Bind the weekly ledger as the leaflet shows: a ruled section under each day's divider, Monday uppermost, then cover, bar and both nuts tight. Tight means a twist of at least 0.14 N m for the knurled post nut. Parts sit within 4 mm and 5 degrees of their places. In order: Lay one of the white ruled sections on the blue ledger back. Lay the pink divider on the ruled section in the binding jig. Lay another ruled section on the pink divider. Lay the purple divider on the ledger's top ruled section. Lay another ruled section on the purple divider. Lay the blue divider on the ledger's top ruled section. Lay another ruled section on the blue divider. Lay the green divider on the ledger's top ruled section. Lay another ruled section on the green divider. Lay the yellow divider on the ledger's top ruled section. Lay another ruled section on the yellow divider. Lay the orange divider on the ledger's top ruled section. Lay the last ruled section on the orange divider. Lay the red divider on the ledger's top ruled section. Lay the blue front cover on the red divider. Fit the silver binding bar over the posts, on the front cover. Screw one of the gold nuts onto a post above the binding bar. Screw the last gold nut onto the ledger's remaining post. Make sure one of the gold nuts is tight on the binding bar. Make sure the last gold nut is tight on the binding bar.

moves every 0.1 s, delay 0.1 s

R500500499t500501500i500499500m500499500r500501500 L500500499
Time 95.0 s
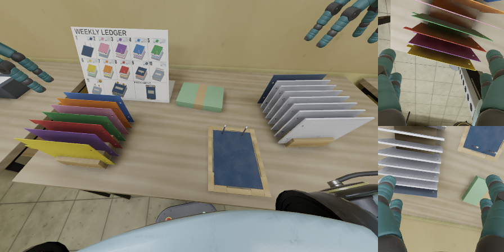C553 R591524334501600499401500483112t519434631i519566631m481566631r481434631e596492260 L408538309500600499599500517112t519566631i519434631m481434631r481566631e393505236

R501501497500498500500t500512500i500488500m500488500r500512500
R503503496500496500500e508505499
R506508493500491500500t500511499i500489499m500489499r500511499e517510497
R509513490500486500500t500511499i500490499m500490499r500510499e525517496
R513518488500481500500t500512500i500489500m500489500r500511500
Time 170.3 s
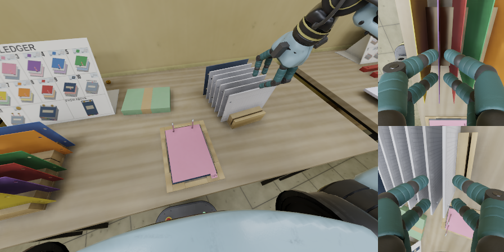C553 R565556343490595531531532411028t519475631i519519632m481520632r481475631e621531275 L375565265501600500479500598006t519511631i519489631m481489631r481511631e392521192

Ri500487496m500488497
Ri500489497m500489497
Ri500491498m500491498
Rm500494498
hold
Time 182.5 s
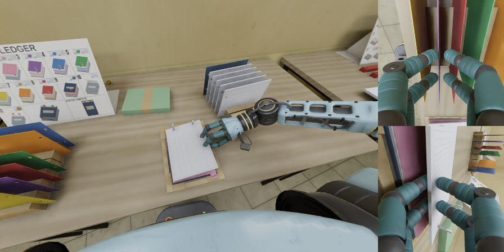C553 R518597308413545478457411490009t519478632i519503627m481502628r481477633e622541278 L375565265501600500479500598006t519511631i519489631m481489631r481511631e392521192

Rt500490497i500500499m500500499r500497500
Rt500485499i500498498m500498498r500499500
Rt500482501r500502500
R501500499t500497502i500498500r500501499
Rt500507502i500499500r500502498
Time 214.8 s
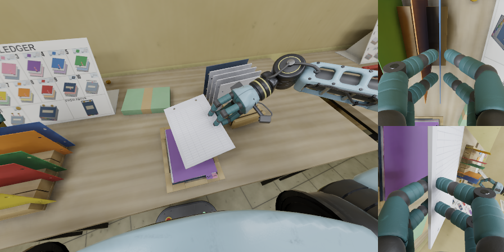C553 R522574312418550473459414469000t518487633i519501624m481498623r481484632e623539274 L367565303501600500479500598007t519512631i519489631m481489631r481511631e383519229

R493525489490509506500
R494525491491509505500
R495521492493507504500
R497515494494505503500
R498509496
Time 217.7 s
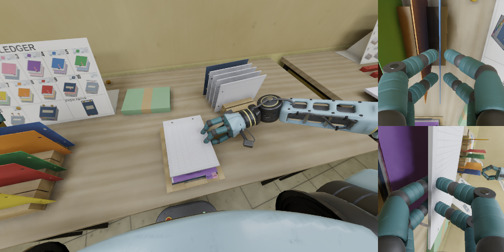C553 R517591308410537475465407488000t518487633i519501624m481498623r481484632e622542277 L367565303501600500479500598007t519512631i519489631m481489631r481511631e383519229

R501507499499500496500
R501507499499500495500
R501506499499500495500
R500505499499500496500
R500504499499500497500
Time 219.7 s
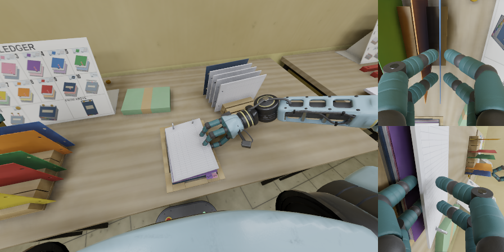C553 R517594308413543474458410489019t518466633i519501627m481501626r481473633e620538279 L367564303501600500479500598007t519512631i519489631m481489631r481511631e383519229

Rt500505500r500507498
Rt500499499
Rt500496499r500504498
Rr500501499
Rr500498500
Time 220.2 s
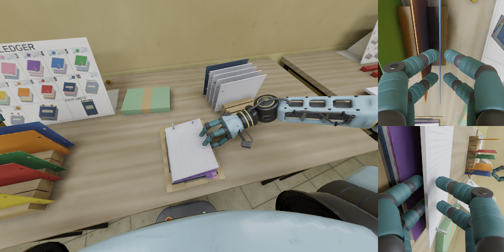C553 R517594308413543474458410489016t518469633i519501627m481501626r481476632e620538279 L367564303501600500479500598007t519512631i519489631m481489631r481511631e383519229

Rr500496501
R502499498r500495501
R503499496r500497501
R507499494r500500501
R510499492r500504500
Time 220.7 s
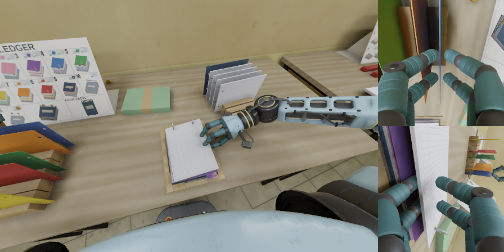C553 R518594307413543475458410489017t518468633i519501627m481501626r481469633e621539278 L367565303501600500479500598007t519512631i519489631m481489631r481511631e383519229

R513499491r500508499
R514500490r500511498
R515500490r500511498
R515500489r500509498
R515498489r500505498
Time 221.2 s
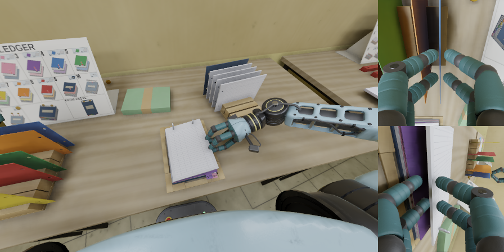C553 R523594304413543475459410489017t518468633i519501627m481501626r481479632e626546269 L367564303501600500479500598007t519512631i519489631m481489631r481511631e383519229

R516497490r500499499
R516497493r500494500
R515497496t500502499r500493500
R511498498t500503499m500500501
R507499499t500504499
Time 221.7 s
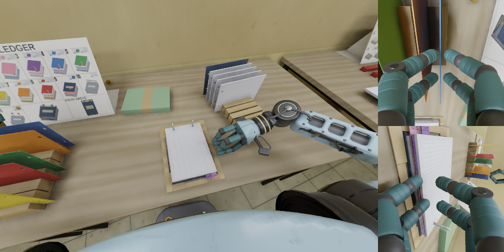C553 R529593301413543475459410489015t518470632i519501627m481501626r481474631e627562258 L367564304501600500479500598007t519512631i519489631m481489631r481511631e383519229

hold
hold
hold
hold
R502493499
R503484499
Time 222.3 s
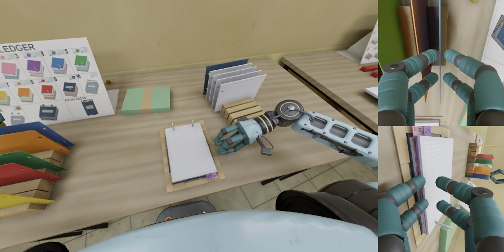C553 R530593301413543475458410489012t518473632i519501627m481501627r481473631e627563257 L367564304501600500479500598007t519512631i519489631m481489631r481511631e383519229

R506472501501499499500
R508464503503497499500
R511463507506494497500
R512467510509491496500
R513472513512489494500
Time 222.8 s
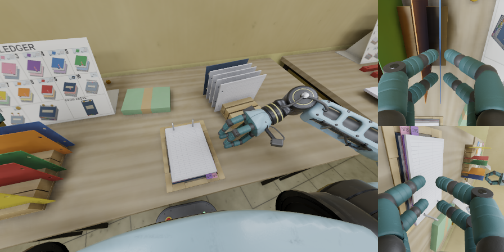C553 R533581304416547473456412483012t518473632i519501627m481501627r481473631e627561259 L367564304501600500479500598007t519512631i519489631m481489631r481511631e383519229

R513477515514487493500
R514480515515486493500
R514482516516485492500
R513483515516485492500
R512483515516485492500
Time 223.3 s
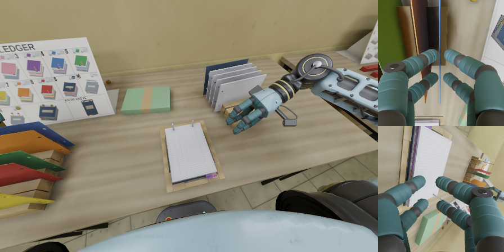C553 R538573310427561469454423457012t518473632i519501627m481501627r481473631e626546267 L367564304500600500479500598007t519512631i519489631m481489631r481511631e383519229

R512482515516485492500
R512482515517485492500
R512482514517485492500
R513483514516485492500
R513484514516486492500
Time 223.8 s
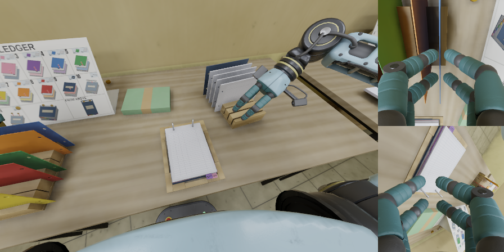C553 R543566316441575470457440432012t518473632i519501627m481501627r481473631e623532272 L367564303501600500479500598007t519512631i519489631m481489631r481511631e383519229

R513484515516486492500
R513483515516486492500
R512483515516485491500
R512485516516485491500
R511487518516485491500
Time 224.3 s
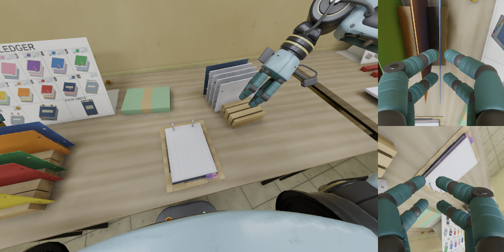C553 R549560323456587478467461414012t518473632i519501627m481501627r481473631e619524274 L367564303501600500479500598007t519512631i519489631m481489631r481511631e383519229

R510491520517486492500
R509495522517486492500
R509498524517486492500
R508500525516485492500
R508501526516485492500
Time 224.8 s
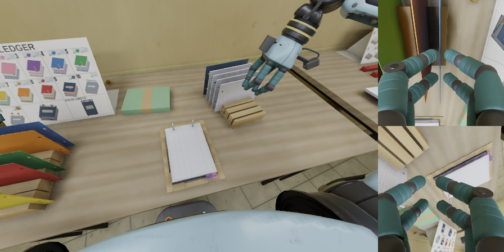C553 R552557332469595490483485403012t518473632i519501627m481501627r481473631e615518276 L367564303501600500479500598007t519512631i519489631m481489631r481511631e383519229

R508502527516485491500
R509502527517486491500
R509503527517486492500
R509503527517486492500
R509502528517485492500
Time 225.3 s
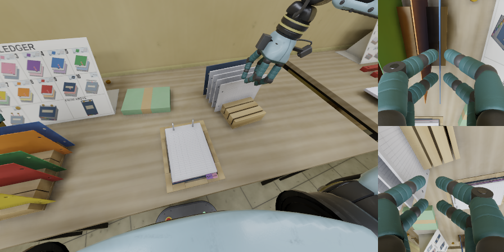C553 R556559343481598506503507400012t518473632i519501627m481501627r481473631e612515278 L367564303501600500479500598007t519512631i519489631m481489631r481511631e383519229

R509502528517485492500
R509502527517486492500
R509504525516487492500
R508507523515488493500
R507512517512490494500e504508503
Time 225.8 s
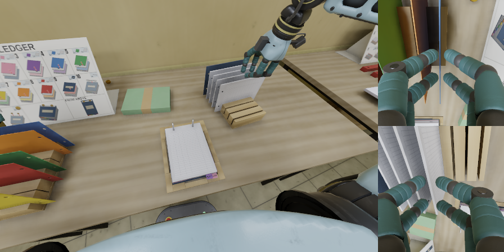C553 R559560355489596524524527407012t518473632i519501627m481501627r481473631e611515279 L367564303501600500479500598007t519512631i519489631m481489631r481511631e383519229

R505516511508493496500
R503516505505496498500
R501514502
hold
hold
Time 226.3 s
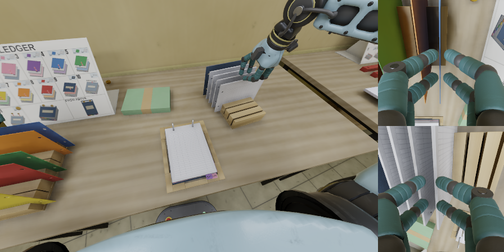C553 R560566358490595531531532411012t518473632i519501627m481501627r481473631e612518280 L367565303501600500479500598007t519512631i519489631m481489631r481511631e383519229

hold
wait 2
L501501498
L501503498
L502506498
L502510498
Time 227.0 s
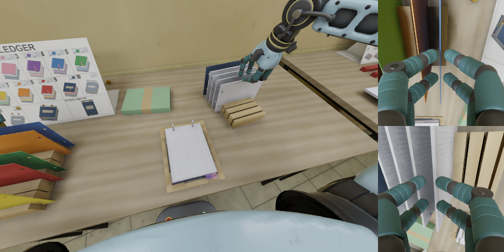C553 R560566358490595531531532411012t518473632i519501627m481501627r481473631e612518280 L367565303501600500479500598007t519512631i519489631m481489631r481511631e382519229

L501513499
L501515499
L500514499
L501511499
hold
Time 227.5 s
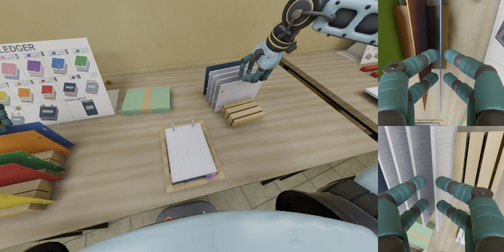C553 R560566358490595531531532411012t518473632i519501627m481501627r481473631e612518280 L367571303501600500479500598007t519512631i519489631m481489631r481511631e381522228

L501503499
hold
hold
hold
Lt500495500i500505500m500504500r500496500
hold
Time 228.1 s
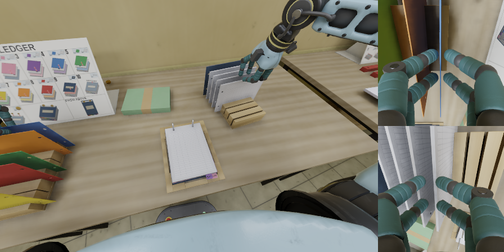C553 R560566358490595531531532411012t518473632i519501627m481501627r481473631e612518280 L368572303501600500479500598006t519511631i519489631m481489631r481511631e381522228

Lt500495500i500505500m500505500r500496500
Lt500498500i500501500m500505500r500496500
Lt500495497i500508496m500507497r500493497
Lt500486492i500522487m500520488r500480488
Lt500478486i500532477m500531478r500469478
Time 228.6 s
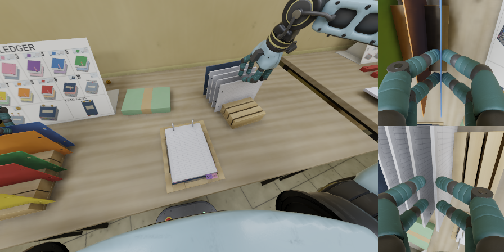C553 R560566358490595531531532411012t518473632i519501627m481501627r481473631e612518280 L368572303501600500479500598000t519506630i519494630m481494630r481506630e381522228

Lt500477486i500534475m500532476r500468476
Li500533476
Lt500479487r500469477
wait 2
L501496499
L501491499
L501482499
L501474499
L503465500
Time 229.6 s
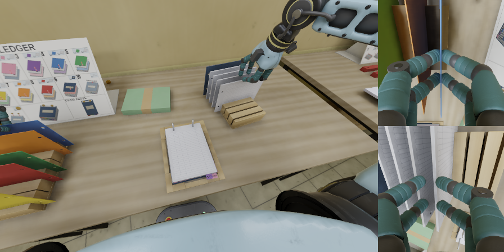C553 R560566358490595531531532411012t518473632i519501627m481501627r481473631e613518280 L368569303501600500479500598000t519505630i519494630m481495630r481506630e382520228

L508460501
L520459504
R501500499 L533461507
L547464510
L557467512e516477512
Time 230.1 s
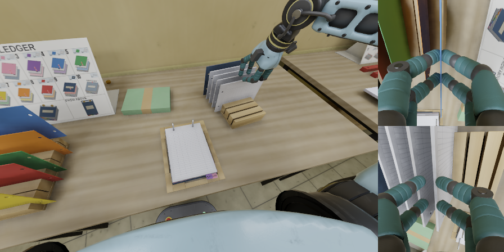C553 R560566358490595531531532411012t518473632i519501627m481501627r481473631e612518280 L374554305500600500479500598000t519505630i519494630m481495630r481506630e387512231

L563469513
L565472513
L566477513499499498500
L567483513499498497500
L568489513498497496500
